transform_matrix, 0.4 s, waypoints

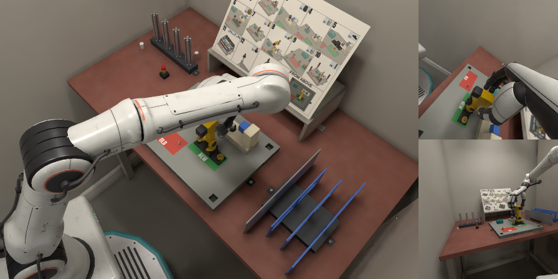R 588 84 172, -1 4 -100, -20 98 4, 56, tips 21 27 177, 34 104 178, 9 104 178, -14 60 85, -31 57 78. Base. Camera 295 -378 956, 28 45 -85, 85 -52 0
matrix: -0.980 -0.198 -0.005 0.588 -0.198 0.979 0.044 0.084 -0.004 0.044 -0.999 0.172; gripper: 0.056; thumb: 0.021 0.027 0.177; index: 0.034 0.104 0.178; middle: 0.009 0.104 0.178; ring: -0.014 0.060 0.085; little: -0.031 0.057 0.078
base: 0.000 0.000 0.000

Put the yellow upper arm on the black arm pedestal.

matrix: -0.980 -0.197 -0.006 0.589 -0.198 0.979 0.043 0.084 -0.003 0.044 -0.999 0.213; gripper: 0.070; thumb: 0.021 0.021 0.177; index: 0.034 0.112 0.178; middle: 0.009 0.112 0.178; ring: -0.014 0.057 0.093; little: -0.030 0.056 0.084
